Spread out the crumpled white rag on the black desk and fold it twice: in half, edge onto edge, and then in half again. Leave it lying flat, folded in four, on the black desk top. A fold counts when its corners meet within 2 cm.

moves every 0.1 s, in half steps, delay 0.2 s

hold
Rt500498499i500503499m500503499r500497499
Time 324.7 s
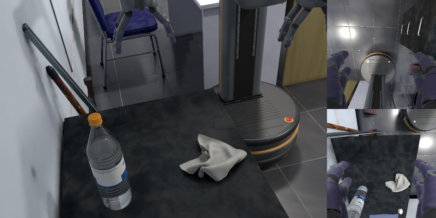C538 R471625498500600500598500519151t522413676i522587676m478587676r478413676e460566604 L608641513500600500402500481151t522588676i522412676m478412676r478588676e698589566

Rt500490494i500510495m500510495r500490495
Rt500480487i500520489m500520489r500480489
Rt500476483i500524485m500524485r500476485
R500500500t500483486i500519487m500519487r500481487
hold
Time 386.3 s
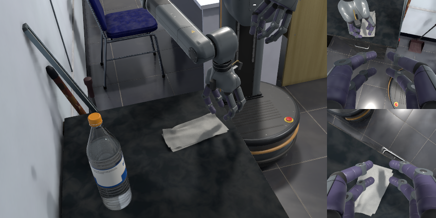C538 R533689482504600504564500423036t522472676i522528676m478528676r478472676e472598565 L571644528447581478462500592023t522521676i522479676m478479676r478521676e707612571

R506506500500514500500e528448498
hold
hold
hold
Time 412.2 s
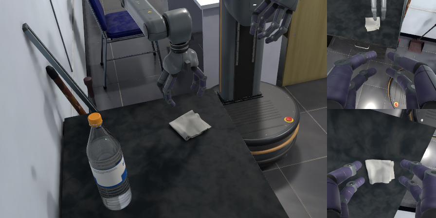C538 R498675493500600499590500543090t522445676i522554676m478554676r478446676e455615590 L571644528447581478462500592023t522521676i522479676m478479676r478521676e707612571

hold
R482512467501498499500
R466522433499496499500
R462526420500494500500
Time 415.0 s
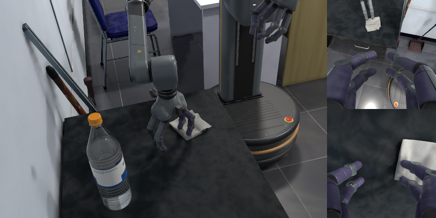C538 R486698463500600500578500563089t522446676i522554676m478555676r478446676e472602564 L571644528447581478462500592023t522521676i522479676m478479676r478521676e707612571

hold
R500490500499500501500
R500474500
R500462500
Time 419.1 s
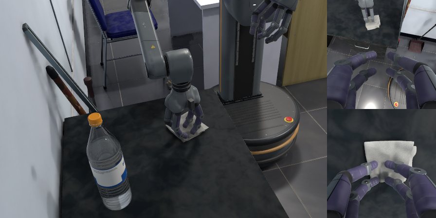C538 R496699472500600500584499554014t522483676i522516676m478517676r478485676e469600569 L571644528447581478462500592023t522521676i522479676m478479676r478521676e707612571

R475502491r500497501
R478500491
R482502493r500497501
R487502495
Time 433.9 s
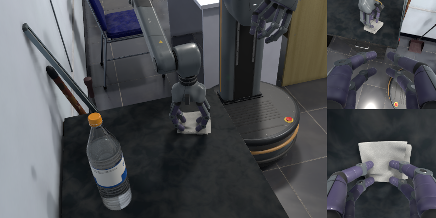C538 R502699480500600500599500483035t522473676i522527676m478528675r478472676e468596573 L571644528447581478462500592023t522521676i522479676m478479676r478521676e707612571

Rm500501501r500499501
R500502500
hold
R500498500500500497500
R500496500500500494500r500499501
R500494500500500492500
R500492500499500490500m500499500r500501500
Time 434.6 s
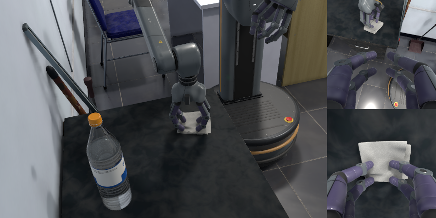C538 R503698480501600500599499483035t522473676i522527676m478528676r478471676e467596573 L571644528446581478462500592023t522521676i522479676m478479676r478521676e707612571

R503496500r500501500
R507498499
R514498497r500501499
R517500498
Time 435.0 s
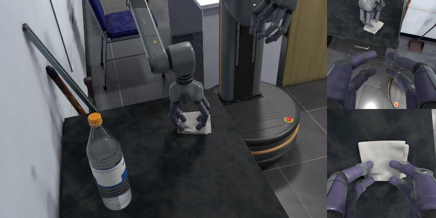C538 R503697480506600499598494483035t522473676i522527676m478528676r478472677e465598575 L571644528447581478462500592023t522521676i522479676m478479676r478521676e707612571

R517500498
R517500498
R517500498
R517500498
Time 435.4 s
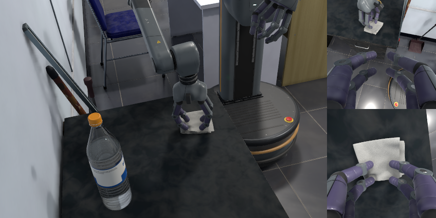C538 R506697479506600499598494483035t522473676i522527676m478528676r478473676e467597573 L571644528447581478462500592023t522521676i522479676m478479676r478521676e707612571

R517498498
R517500498
R516500499
R513498499
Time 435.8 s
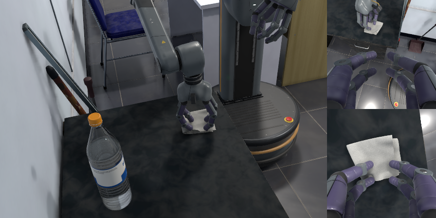C538 R510697478506600499598494483035t522473676i522527676m478528676r478473676e469595571 L571644528447581478462500592023t522521676i522479676m478479676r478521676e707612571

R507498499
hold
hold
R497494500
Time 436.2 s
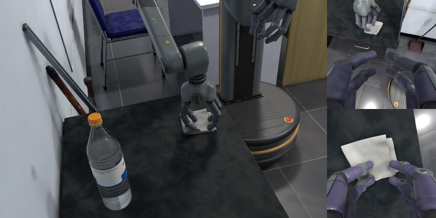C538 R512697478506600499598494483035t522473676i522527676m478528676r478473676e470594570 L571644528447581478462500592023t522521676i522479676m478479676r478521676e707612571

R494488500500498500500t500495500i500504500m500504500r500496500
R491488503503490503500t500487500i500513500m500512500r500487500
R490492507504480507500t500482500i500518500m500518500r500482500
R491496505505476509500
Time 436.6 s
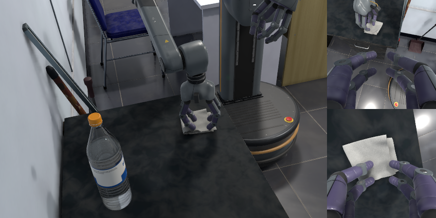C538 R512696478506600499599494484037t522472676i522528676m478528676r478472676e470594571 L571644528447581478462500592023t522521676i522479676m478479676r478521676e707612571

R493498504505478509500
R494502503503486506500
R496506504
hold
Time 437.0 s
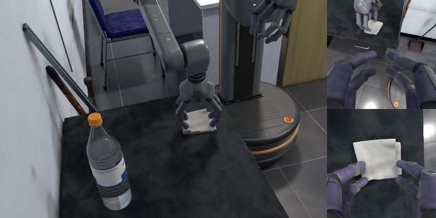C538 R510695479500600503600500500071t522454676i522545676m478545676r478455676e471593569 L571644528447581478462500592023t522521676i522479676m478479676r478521676e707612571

hold
hold
hold
R500500500
hold
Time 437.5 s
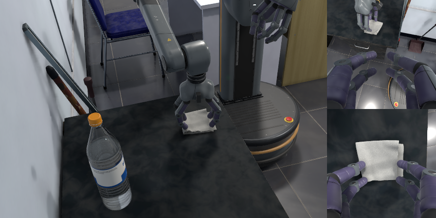C538 R509696480499600504600501502072t522454676i522546676m478546676r478454676e471593569 L571644528447581478462500592023t522521676i522479676m478479676r478521676e707612571

hold
R500506500
R500512500
R500512500
R500508500
R500506500
R500504500
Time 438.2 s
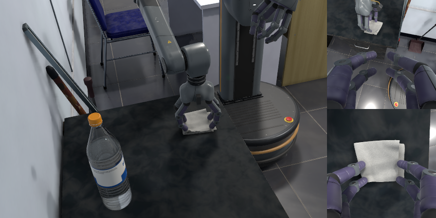C538 R509698479499600504600501502072t522454676i522546676m478546676r478454676e472593568 L571644528447581478462500592023t522521676i522479676m478479676r478521676e707612571

hold
R501502501t500498500i500502500m500502499r500498500
Rr500497500
R504502502m500503500
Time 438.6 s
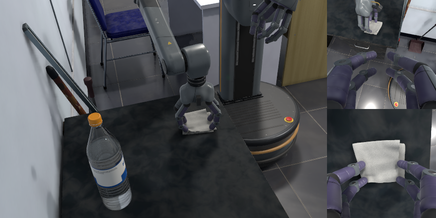C538 R509699479499600504600501502072t522454676i522546676m478546676r478454676e472593568 L571644528447581478462500592023t522521676i522479676m478479676r478521676e707612571

hold
Rm500501500r500498501
R500500500
Rm500499500
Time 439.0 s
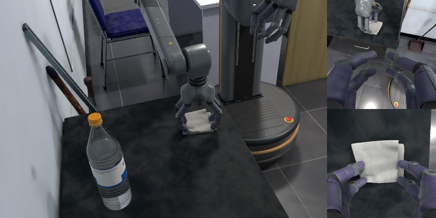C538 R510699480499600503600501502076t522452676i522547676m478548676r478452676e472593568 L571644528447581478462500592023t522521676i522479676m478479676r478521676e707612571

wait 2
R500494500
R500488500
R500482500
R499480501t500503500i500498500m500497500r500504500e496502504
R497486500t500506500i500492500m500492500r500508499e496504504
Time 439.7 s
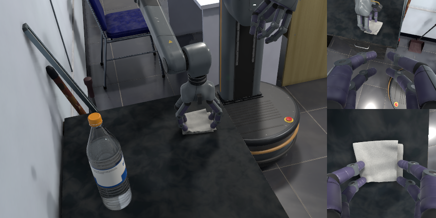C538 R509697480499600504600501502076t522452676i522547676m478547676r478451676e472592569 L571644528447581478462500592023t522521676i522479676m478479676r478521676e707612571

R494494500t500502500i500498500m500498500r500503499
R494502500
R497508500
R500512500
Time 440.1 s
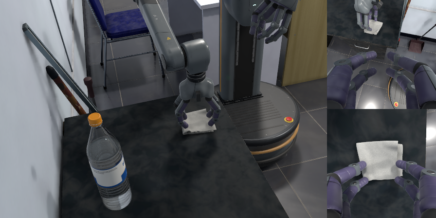C538 R509695480499600504600501502069t522455676i522544676m478544676r478455676e471593570 L571644528447581478462500592023t522521676i522479676m478479676r478521676e707612571

R500512500
hold
R500502500
hold
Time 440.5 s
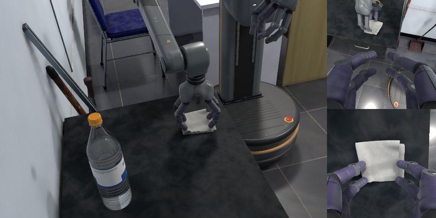C538 R508697480499600504600501502070t522455676i522545676m478545676r478455676e471594569 L571644528447581478462500592023t522521676i522479676m478479676r478521676e707612571

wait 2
R501504501
R501508501
R500508500
R500506500
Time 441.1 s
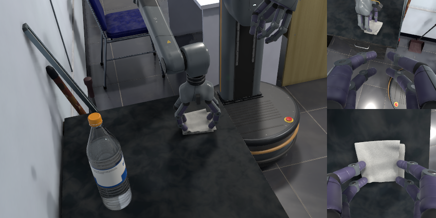C538 R509698480499600504600501502070t522455676i522545676m478545676r478455675e471594569 L571644528447581478462500592023t522521676i522479676m478479676r478521676e707612571

hold
Rt500498500i500503500m500503500r500498500
R500502500
R503502500m500504501r500497501
hold
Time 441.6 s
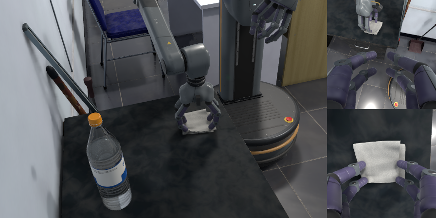C538 R509699480499600503600501502071t522455676i522545676m478545676r478455675e471594569 L571644528447581478462500592023t522521676i522479676m478479676r478521676e707612571

Rm500504501
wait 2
R503502500t500498500i500502500m500506500r500497500
Rt500496500i500503500m500508500r500495500
R504502502t500497500m500508500r500494500
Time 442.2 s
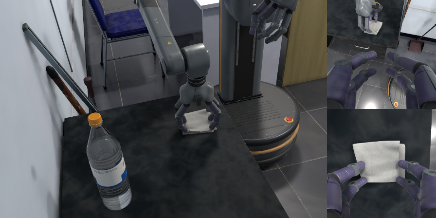C538 R509699480499600503600501502075t522453676i522548676m478547676r478452676e471594568 L571644528447581478462500592023t522521676i522479676m478479676r478521676e707612571

R504502502m500507500
Rm500506500
Rr500501499
Rm500502501r500502500
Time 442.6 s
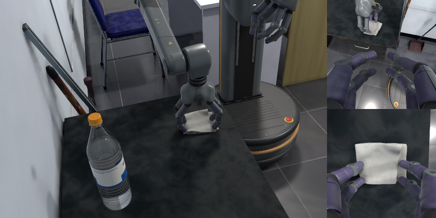C538 R510699480499600503600501502080t522450676i522550676m478553676r478447676e472594568 L571644528447581478462500592023t522521676i522479676m478479676r478521676e707612571

Rm500501501r500502500
Rm500500501
Rm500499500r500501500
hold
R500496500m500498500
R500488500501500499500m500498500
R497478500m500497500
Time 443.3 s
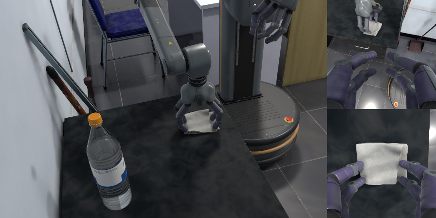C538 R510699480500600503600500502080t522450676i522550676m478553676r478449676e472594568 L571644528447581478462500592023t522521676i522479676m478479676r478521676e707612571

R494470500500500494500
R493470501500500492500
R492478500500500492500
R494488500
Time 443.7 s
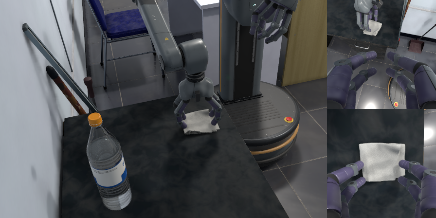C538 R509693480504600504600496502080t522450676i522550676m478551676r478449676e469594571 L571644528446581478462500592023t522521676i522479676m478479676r478521676e707612571

hold
hold
hold
R496504496502498493500
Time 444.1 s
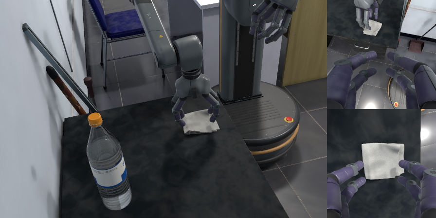C538 R508691480506600504600494502080t522450676i522550676m478551676r478449676e468595572 L571644528447581478462500592023t522521676i522479676m478479676r478521676e707612571

R492510491503496486500
R493514493502496487500
R500514497502498490500
R507510502500500494500
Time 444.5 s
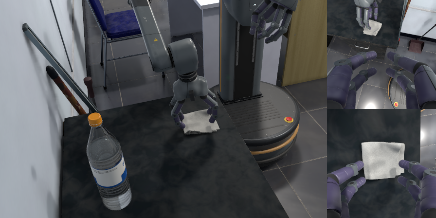C538 R507693479513599506599487504080t522450676i522550676m478551676r478449676e468598572 L571644528447581478462500592023t522521676i522479676m478479676r478521676e707612571

R511506503
R513502502
R513500499
R514500500
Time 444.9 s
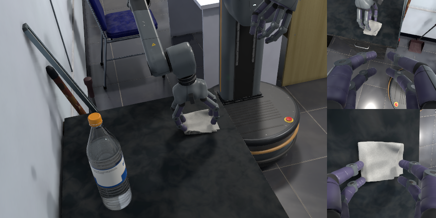C538 R509695479515599506599484504080t522450676i522550676m478551676r478449676e468598571 L571644528447581478462500592023t522521676i522479676m478479676r478521676e707612571

R514500500
R513500502
R510500502
R507500502
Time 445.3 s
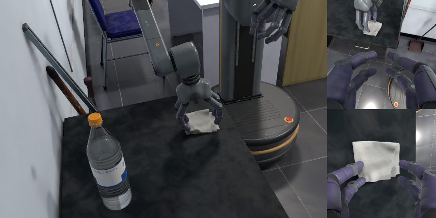C538 R512695479515599506599485504080t522450676i522550676m478551676r478449676e468598570 L571644528447581478462500592023t522521676i522479676m478479676r478521676e707612571

hold
hold
hold
R500504500
R500506500
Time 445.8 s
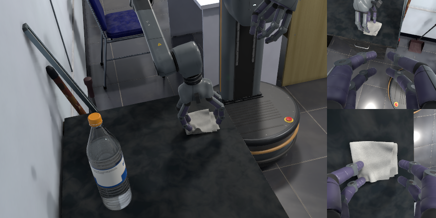C538 R513695479515599506599484504080t522450676i522550676m478551676r478449676e469597570 L571644528447581478462500592023t522521676i522479676m478479676r478521676e707612571

R500508500
hold
R500496500
R500484500
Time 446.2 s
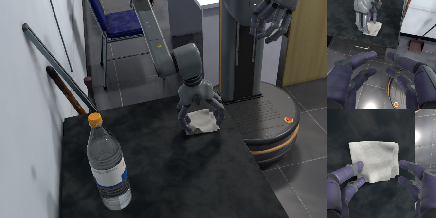C538 R513696479515599506599484504080t522450676i522550676m478551676r478449676e469598570 L571644528447581478462500592023t522521676i522479676m478479676r478521676e707612571

R501474501500500503500e498496504
R501468501500498508500t500504500i500496500m500496500r500504500e503488503
R494478503498488510500t500512500i500488500m500488500r500512500
R486492505498476510500t500512500i500488500m500488500r500512500
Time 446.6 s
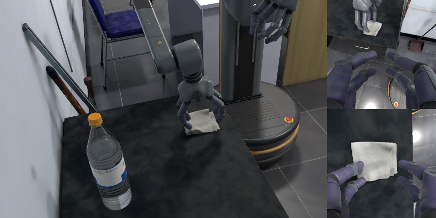C538 R513692479512599505599487505079t522451676i522549676m478550676r478450676e469596571 L571644528447581478462500592023t522521676i522479676m478479676r478521676e707612571

R481502507498472510500t500512500i500488500m500488500r500512500
R481500507497472511500t500503499i500495499m500495499r500505499
R481500507497472511500t500514496i500479495m500479495r500521495
R484500507498474510500t500501500i500499500m500498500r500502500
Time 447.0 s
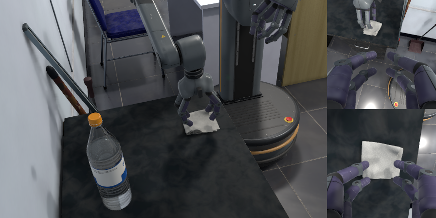C538 R509691480504600505597495524052t522465676i522536676m478536676r478464676e469595571 L571644528447581478462500592023t522521676i522479676m478479676r478521676e707612571

R490506504500484506500t500512498i500484496m500483496r500517496
R496510501500494503500t500497502i500506502m500506502r500494502
Ri500505502m500505502r500495502
hold
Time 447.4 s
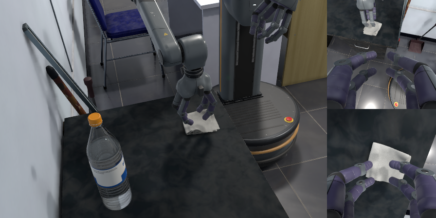C538 R507692481499600504593500537030t522474674i522524673m478523673r478477673e469594572 L571644528447581478462500592023t522521676i522479676m478479676r478521676e707612571

hold
hold
hold
R492502500501500499500
R483506500
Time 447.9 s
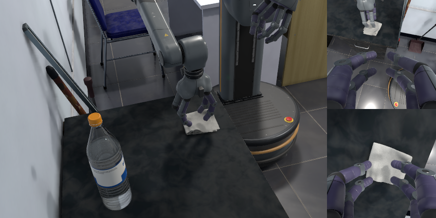C538 R507692481498600504593500537044t522469676i522532676m478532676r478468676e469594572 L571644528447581478462500592023t522521676i522479676m478479676r478521676e707612571

R482514498502500496500
R484518498502500496500
R494516500502500496500
R506510500
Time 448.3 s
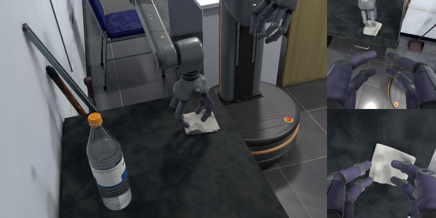C538 R503694481501600506593497537044t522468676i522532676m478532676r478468676e468596572 L571644528447581478462500592023t522521676i522479676m478479676r478521676e707612571

R511504500
R516502502
R516500502
R513502502
